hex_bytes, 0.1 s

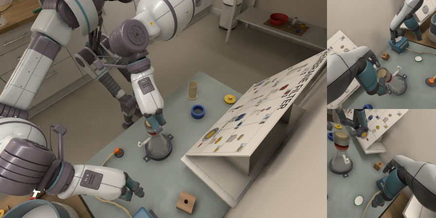R -175 528 115, 0 100 1, 99 1 -17, 73, tips 22 -6 154, 21 120 155, 8 54 93. L -81 483 310, 0 100 -1, -46 0 89, 25, tips 24 -27 133, 25 -90 135, 9 -55 93. Camera 1525, -7 80 59, 100 9 0

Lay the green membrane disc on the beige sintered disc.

8197CE8447FF7FF82E82080282B8048017CF8048008008007A58107B180080180FC9B800800800800800800800800800
